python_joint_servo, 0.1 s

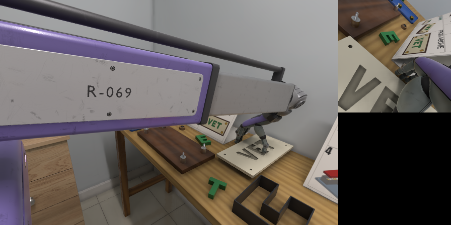R joints 4 80 306 30 -84 -99, 808 34 35, 0 -13 -99, -1 99 -13, 93, tips 15 -7 122, 21 101 120, 3 102 123, -13 102 120, -28 99 100. Torso joints 701. Base. Camera 186 -230 391, 59 73 -36, 78 -62 2
arm.servo_j([0.067, 1.403, 0.306, 0.522, -1.463, -1.720])
arm.gripper.move(0.093)
arm.move_thumb(0.015, -0.007, 0.122)
arm.move_index(0.021, 0.101, 0.120)
arm.move_middle(0.003, 0.102, 0.123)
arm.move_ring(-0.013, 0.102, 0.120)
arm.move_little(-0.028, 0.099, 0.100)
torso.move(0.701)
base.move(0.000, 0.000, 0.000)

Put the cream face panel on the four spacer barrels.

arm.servo_j([0.068, 1.393, 0.308, 0.521, -1.459, -1.732])
arm.move_middle(0.003, 0.101, 0.123)
arm.move_ring(-0.013, 0.101, 0.120)
